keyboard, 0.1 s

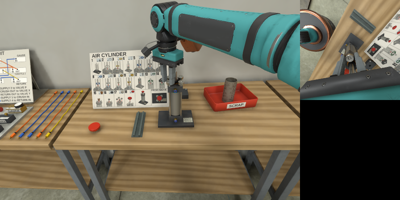R 43 313 597, 0 100 0, -68 0 73, 28. Base. Camera 539, -5 56 83, 100 9 0

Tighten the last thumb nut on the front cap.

> d1 q12
